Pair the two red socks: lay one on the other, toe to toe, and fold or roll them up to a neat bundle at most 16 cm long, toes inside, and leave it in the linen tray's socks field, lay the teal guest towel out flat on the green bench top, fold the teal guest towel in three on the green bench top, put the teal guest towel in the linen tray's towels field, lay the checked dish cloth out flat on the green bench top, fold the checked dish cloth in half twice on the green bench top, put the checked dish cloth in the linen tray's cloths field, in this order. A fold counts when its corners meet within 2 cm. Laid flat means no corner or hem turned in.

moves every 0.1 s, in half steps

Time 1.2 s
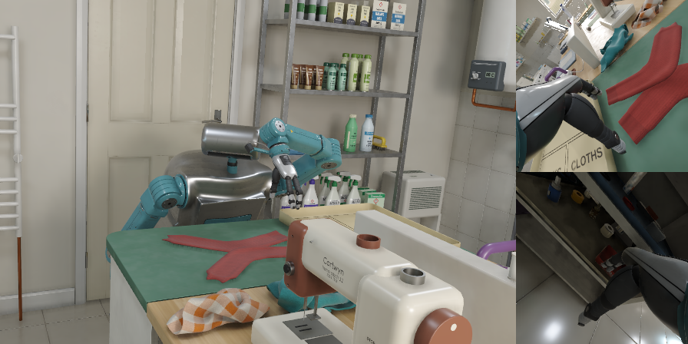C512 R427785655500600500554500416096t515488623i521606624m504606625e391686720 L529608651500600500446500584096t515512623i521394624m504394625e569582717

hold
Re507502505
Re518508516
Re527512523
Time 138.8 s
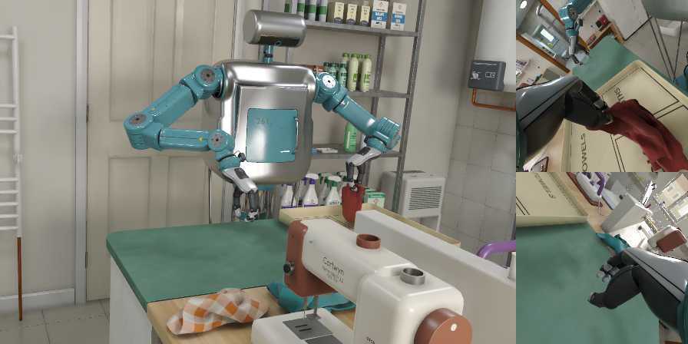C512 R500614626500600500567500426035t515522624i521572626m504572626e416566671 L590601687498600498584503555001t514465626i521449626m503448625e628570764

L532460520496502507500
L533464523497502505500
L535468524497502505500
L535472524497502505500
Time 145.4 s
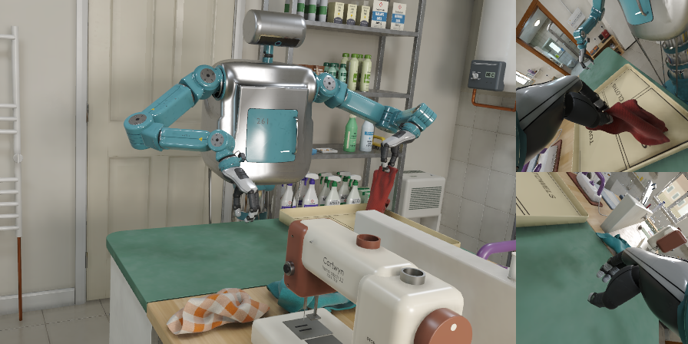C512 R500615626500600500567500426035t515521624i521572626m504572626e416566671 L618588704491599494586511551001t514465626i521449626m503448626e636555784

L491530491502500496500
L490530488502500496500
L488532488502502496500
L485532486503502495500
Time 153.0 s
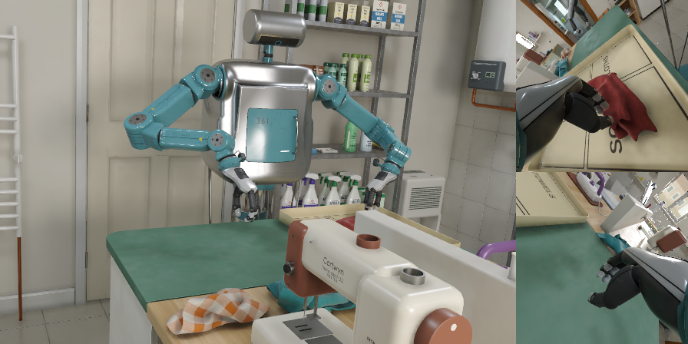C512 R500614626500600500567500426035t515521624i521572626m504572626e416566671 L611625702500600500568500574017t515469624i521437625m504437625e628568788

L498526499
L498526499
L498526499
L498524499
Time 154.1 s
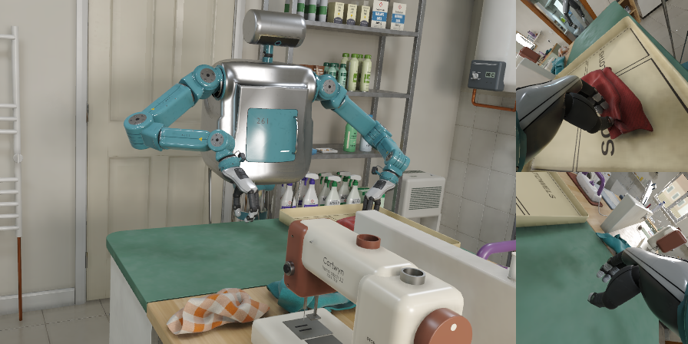C512 R500614626500600500567500426035t515522624i521572626m504572626e416566671 L610632702500600500568500574018t515470624i521437625m504437625e626571787

Li500498500m500499500
hold
hold
Li500499501
L500500500
hold
L500502500
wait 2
Lt500498500i500502500m500502500
Lt500495500i500505500m500505500
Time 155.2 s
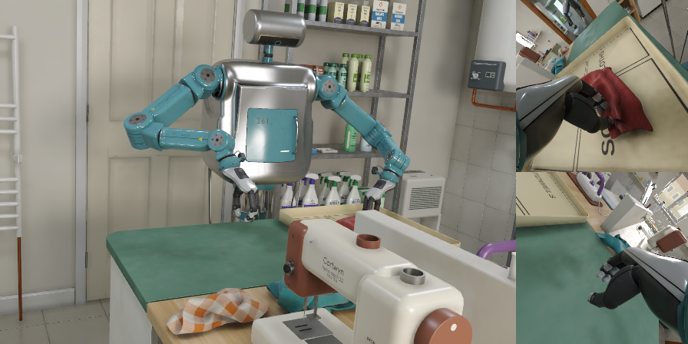C512 R500614626500600500567500426035t515522624i521572626m504572626e416566671 L610632702500600500568500574016t515469624i521438626m504437625e626571787

Li500505500
Lt500495500i500506500m500505500
Lt500495500i500506500m500505500
Lt500495500i500507500m500505500
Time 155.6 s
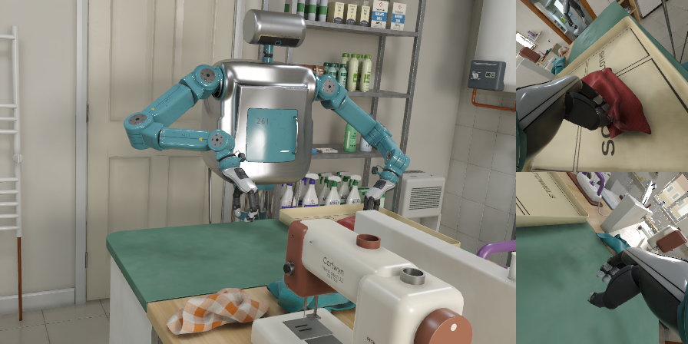C512 R500614626500600500567500426035t515522624i521572626m504572626e416566671 L610632701500600500568500574006t515464625i521443626m504443625e626571787

Lt500494500i500507499m500505500
L499502502t500494500i500508499m500505500
Lt500493500i500508498m500506500
Lt500492499m500506499
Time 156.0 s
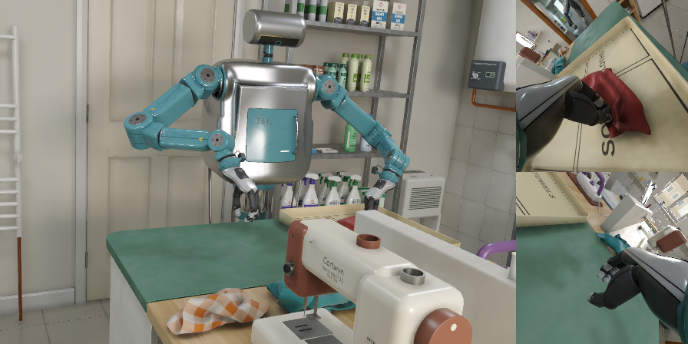C512 R500614626500600500567500426035t515521624i521572626m504572626e416566671 L610632701500600500568500574000t515462626i522448626m504449626e626571787

Li500504499m500503500
Lt502483494i498511496m500505497
Lt503471488i497518492m501508495
Lt505463481i497524488m501511493
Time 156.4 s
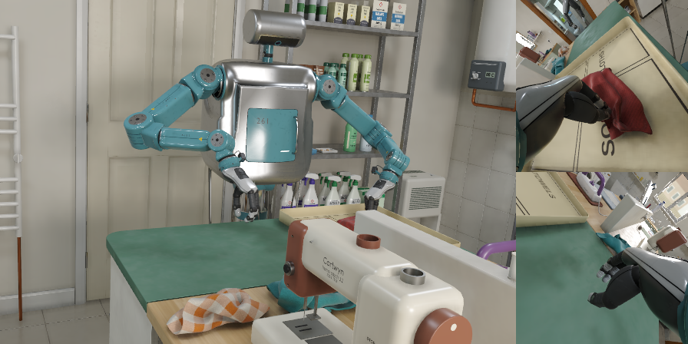C512 R500614626500600500567500426035t515522624i521572626m504572626e416566671 L610632702500600500568500574000t513454624i522452625m504452624e626571787

Lt505468484
L500500500
L500496500
L500488496
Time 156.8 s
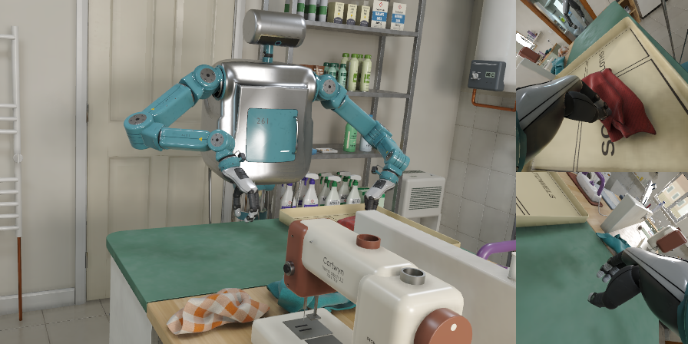C512 R500614626500600500567500426035t515521624i521572626m504572626e416566671 L610632702500600500568500574000t513451623i521454624m505452624e626571787

L499480493
L497476492
L495474491
L494474490500502500500
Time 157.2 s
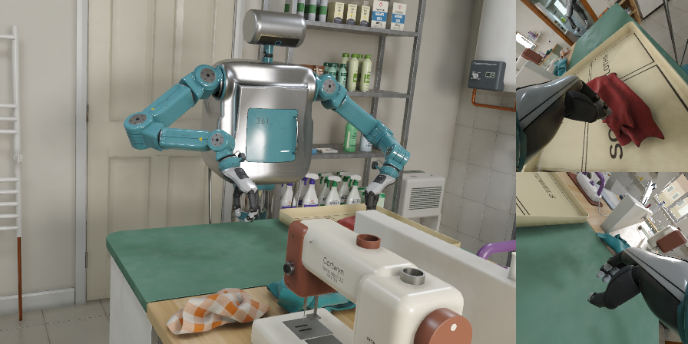C512 R500614626500600500567500426035t515521624i521572626m504572626e416566671 L609627700500600500568500574000t513451623i521454624m505452624e627570786

L491476491
L486476487500502500500
L485474486500504500500t502499499i500500499m499500500
L483474485500504500500
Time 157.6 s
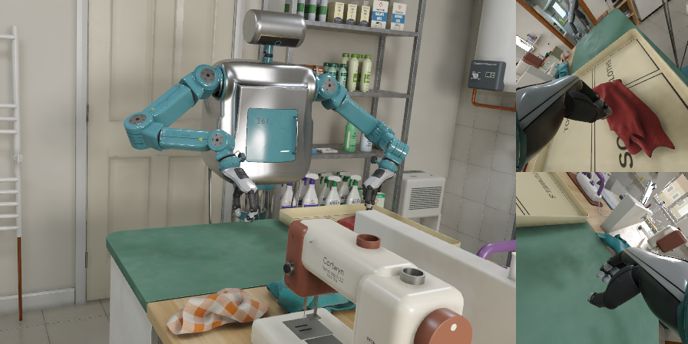C512 R500614626500600500567500426035t515521624i521572626m504572626e416566671 L606621697500600500569500572000t513452623i521452625m505452625e628570784

L481476484500504500500t503496498i499502499
L480474481500504500500t504484493i498512495m500505497
L481474484t505480490i498515493m500506496
L489484490t504484493i498512494m500505497
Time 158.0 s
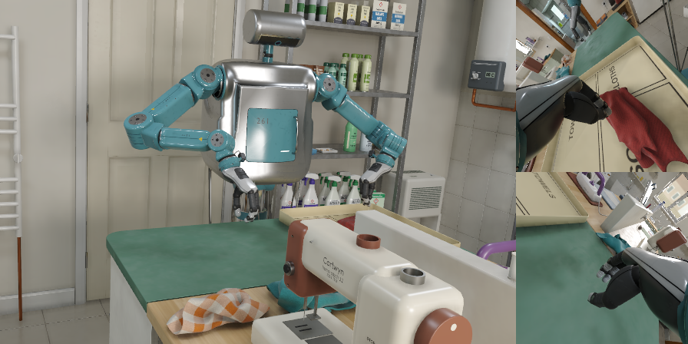C512 R500615626500600500567500426035t515522624i521572626m504572626e416566671 L602616694501600500571500570000t512451622i520453624m504452624e628570779

Lt504487494i499509496m501504498
Lt505484493i500511495m501505497
Lt506483492m501506497
Lt505484493
Lt505485493i499510495
Lt505486494m501505498
Li499509496
Lt505485493i499510495m501505497
Lt505486494i499509496
hold
Lt504485493i499510495
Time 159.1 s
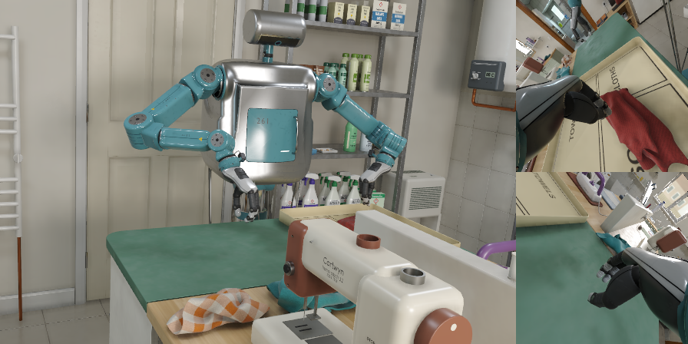C512 R500614626500600500567500426035t515521624i521572626m504572626e416566671 L602616694500600500571500570000t513451622i521453624m504451624e628570779

L507508508t504494497i499503498m500500499
L515516514500498500500t502513501i500488501m500491500
L520520519t501528503i499475503m499480503
L520520519500498500500t502527503i500479502m499478501
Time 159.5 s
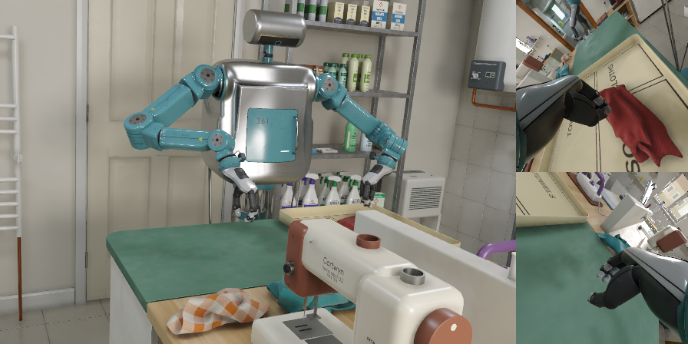C512 R500614626500600500567500426035t515522624i521572626m504572626e416566671 L605618696500600500570500571000t513455622i522446624m504443624e628570782

L522522520500496500500t502524503i499480501m501483501
L522522520
L521522521500498500500t500505500
L518520518500496500500
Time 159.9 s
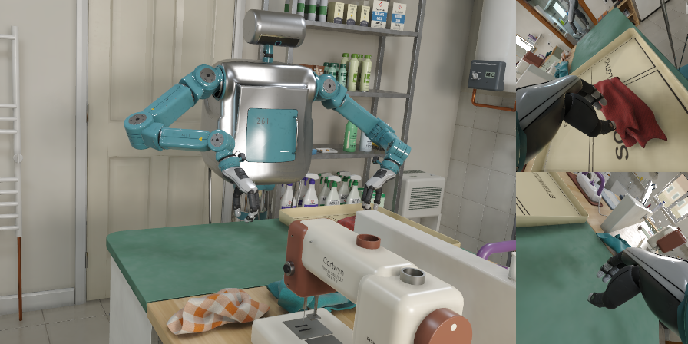C512 R500614626500600500567500426035t515522624i521572626m504572626e416566671 L609623700500600500569500573037t515479624i521427625m504427625e628568786

L512514512
hold
hold
hold
L499508497
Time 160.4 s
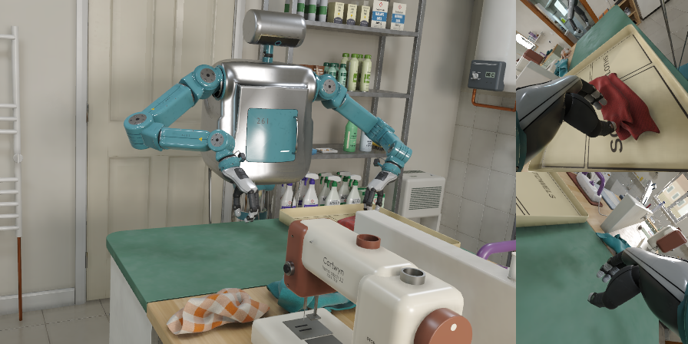C512 R500614626500600500567500426035t515522624i521572626m504572626e416566671 L611625702500600500568500574038t515480624i521426625m505426625e628568788

L500518496
L502524496
L501524498
L499524497
